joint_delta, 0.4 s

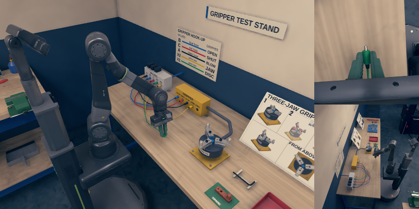R joints 20 16 117 -16 46 85, 330 -211 928, -2 -21 -98, -100 6 0, 13. Torso joints 405. Base. Camera -210 -913 1764, 47 66 -59, 81 -59 -2

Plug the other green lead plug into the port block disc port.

R468499452518525366487 B500500500
